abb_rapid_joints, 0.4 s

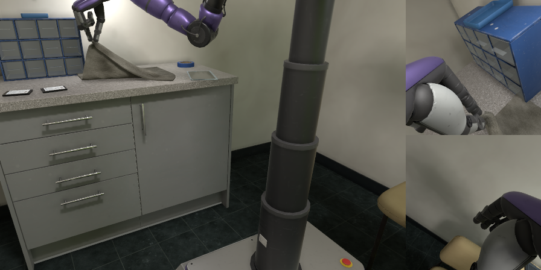R joints 70 5 -66 109 34 -114 78, 658 82 1328, 0 0 -100, 100 0 0, 168, tips 26 -18 216, 37 182 218, 7 183 219, -22 184 213, -49 181 180. L joints -5 25 133 106 -25 -88 27, -456 959 1125, 0 18 -98, 97 -23 -4, 0, tips 26 -65 219, 29 -92 220, 11 -79 109, -18 -75 98, -39 -73 89. Torso joints 759. Camera -663 -636 1231, 43 82 -39, 89 -46 0
T_ROB_R: MoveAbsJ [69.7,4.8,-66.1,108.7,34.1,-114.2,77.7], vmax, fine, tool0;
T_ROB_R: g_MoveTo 168.0;
T_ROB_R: Set_thumb [26.2,-18.5,216.2];
T_ROB_R: Set_index [36.9,182.4,218.3];
T_ROB_R: Set_middle [6.9,183.1,219.3];
T_ROB_R: Set_ring [-21.9,183.8,212.8];
T_ROB_R: Set_little [-49.1,180.7,180.0];
T_ROB_L: MoveAbsJ [-5.0,24.6,133.5,105.9,-25.2,-87.8,27.2], vmax, fine, tool0;
T_ROB_L: g_MoveTo 0.0;
T_ROB_L: Set_thumb [25.5,-65.0,218.8];
T_ROB_L: Set_index [28.7,-91.9,220.4];
T_ROB_L: Set_middle [11.2,-78.7,109.4];
T_ROB_L: Set_ring [-17.8,-75.0,97.9];
T_ROB_L: Set_little [-38.8,-73.1,88.9];
Set_torso [759.0];

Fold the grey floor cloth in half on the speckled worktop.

T_ROB_R: MoveAbsJ [69.7,4.8,-66.1,108.7,34.2,-114.4,77.7], vmax, fine, tool0;
T_ROB_L: MoveAbsJ [-3.2,32.1,131.5,93.3,-36.0,-82.8,43.7], vmax, fine, tool0;
T_ROB_L: Set_thumb [30.6,-104.9,204.0];
T_ROB_L: Set_index [35.8,-54.1,204.1];
T_ROB_L: Set_middle [11.4,-78.5,109.5];
T_ROB_L: Set_ring [-18.1,-75.1,97.4];
T_ROB_L: Set_little [-37.8,-72.8,89.0];
